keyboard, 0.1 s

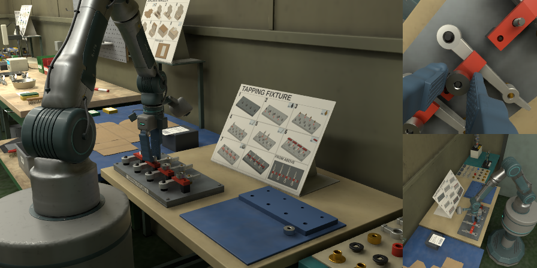R -165 494 1445, -1 100 0, 50 0 87, 28. Base. Camera 560, -1 28 96, 100 3 0

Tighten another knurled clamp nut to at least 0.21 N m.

> d1 e3 x28
